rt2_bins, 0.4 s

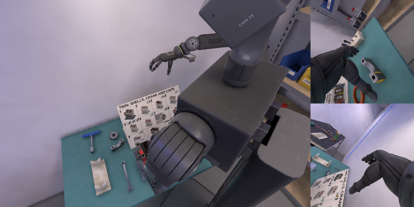R 449 -183 471, 23 40 -89, 50 73 46, 81, tips 13 -11 103, 18 86 105, 3 90 105, -10 90 102, -24 88 86. L 114 -173 62, 29 0 -96, 12 99 3, 81, tips 12 26 94, 18 -105 94, 3 -106 95, -10 -106 92, -25 -102 74. Base. Camera -23 361 976, 48 -50 -72, -75 -66 -4

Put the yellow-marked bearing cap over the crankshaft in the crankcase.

0 128 128 128 128 128 128 0 128 128 128 128 128 128 128 128 128 128 128 128 128 128 128 129 129 120 129 127 127 0 128 128 128 128 128 128 128 128 128 128 128 128 128 128 128 128 128 128
